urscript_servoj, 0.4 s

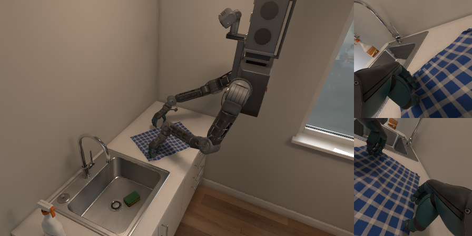R joints 42 11 -59 52 57 -40 -25, 605 -19 963, 0 -1 -100, 62 78 -1, 50, tips 15 15 124, 21 79 125, 4 79 125, -13 79 122. L joints 10 14 -28 81 -19 -79 83, 503 256 928, -4 1 -100, -59 -81 2, 21, tips 15 -28 124, 22 -64 126, 4 -65 125, -13 -65 122. Torso joints 714. Base. Camera -75 1363 2060, 30 -78 -55, -91 -40 6
servoj([0.7307, 0.1870, -1.0350, 0.9110, 0.9908, -0.6896, -0.4402]) # right
rq_move(123) # right
set_thumb([0.015, 0.015, 0.124]) # right
set_index([0.021, 0.079, 0.125]) # right
set_middle([0.004, 0.079, 0.125]) # right
set_ring([-0.013, 0.079, 0.122]) # right
servoj([0.1674, 0.2461, -0.4896, 1.4067, -0.3344, -1.3820, 1.4498]) # left
rq_move(200) # left
set_thumb([0.015, -0.028, 0.124]) # left
set_index([0.022, -0.064, 0.126]) # left
set_middle([0.004, -0.065, 0.125]) # left
set_ring([-0.013, -0.065, 0.122]) # left
set_torso([0.714])
set_base([0.000, 0.000, 0.0000])

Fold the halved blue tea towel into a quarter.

set_thumb([0.015, 0.014, 0.124]) # right
set_ring([-0.013, 0.080, 0.122]) # right
servoj([0.1705, 0.2498, -0.4848, 1.4009, -0.3298, -1.3752, 1.4455]) # left
rq_move(168) # left
set_thumb([0.015, -0.023, 0.124]) # left
set_index([0.021, -0.071, 0.125]) # left
set_middle([0.004, -0.070, 0.125]) # left
set_ring([-0.012, -0.070, 0.121]) # left
set_base([0.000, 0.000, -0.0001])
